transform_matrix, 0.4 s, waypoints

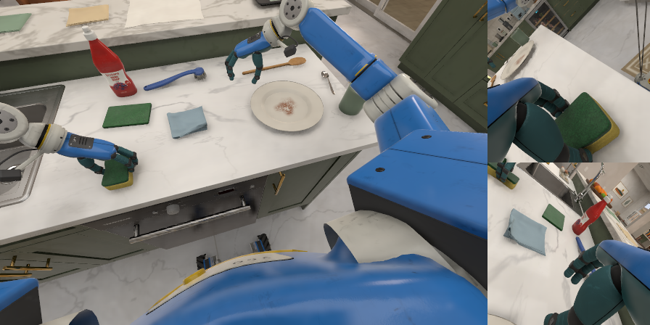R 652 -189 101, 6 13 -99, 42 90 14, 58, tips 15 10 124, 21 84 125, 4 83 125. L 472 234 23, 0 0 -100, 6 100 0, 51, tips 15 -13 124, 21 -78 125, 4 -80 125. Base. Camera 130 -21 473, 49 -16 -86, -31 -95 0
right matrix: -0.907 0.417 0.055 0.652 0.421 0.898 0.129 -0.189 0.004 0.140 -0.990 0.101; gripper: 0.058; thumb: 0.015 0.010 0.124; index: 0.021 0.084 0.125; middle: 0.004 0.083 0.125
left matrix: -0.998 0.058 -0.002 0.472 0.058 0.998 0.003 0.234 0.002 0.003 -1.000 0.023; gripper: 0.051; thumb: 0.015 -0.013 0.124; index: 0.021 -0.078 0.125; middle: 0.004 -0.080 0.125
base: 0.000 0.000 0.000

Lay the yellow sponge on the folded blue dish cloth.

right matrix: -0.907 0.417 0.055 0.651 0.421 0.898 0.129 -0.189 0.004 0.140 -0.990 0.101; index: 0.021 0.083 0.125; middle: 0.004 0.084 0.125
left matrix: -0.998 0.058 -0.002 0.473 0.058 0.998 0.003 0.233 0.002 0.003 -1.000 0.045; gripper: 0.033; thumb: 0.015 -0.021 0.123; index: 0.021 -0.074 0.125; middle: 0.004 -0.075 0.125
